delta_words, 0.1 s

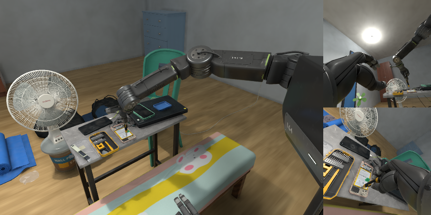R -165 499 738, 2 100 6, -36 -4 93, 6, tips 12 30 104, 20 48 105, 5 49 105, -8 36 46, -19 35 42. L 58 492 327, -43 19 88, 43 90 2, 41, tips 12 -13 105, 20 -66 106, 5 -66 105, -8 -34 55, -18 -33 50. Camera 602, 0 50 87, 100 0 0

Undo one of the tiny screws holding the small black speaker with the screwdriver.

R down 3 close 6t502512496i498493498m500493497r500499501l500500500 L right 0 tipaway 0t500500500r500500500l500500499
